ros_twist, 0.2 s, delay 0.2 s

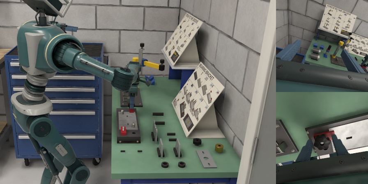R 389 -284 65, -3 1 -100, -53 -85 1, 52. L 386 400 357, 87 -48 -12, -47 -88 8, 110. Base. Camera -507 -1571 750, 55 75 -36, 82 -58 4

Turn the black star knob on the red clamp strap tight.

right_twist: {linear: {x: 0.000, y: 0.000, z: 0.000}, angular: {x: 0.06, y: -0.02, z: 2.14}}
right_gripper: {position: 0.052}
left_twist: {linear: {x: 0.000, y: 0.000, z: 0.000}, angular: {x: 0.00, y: 0.00, z: 0.00}}
left_gripper: {position: 0.110}
cmd_vel: {linear: {x: 0.000, y: 0.000}, angular: {z: 0.00}}
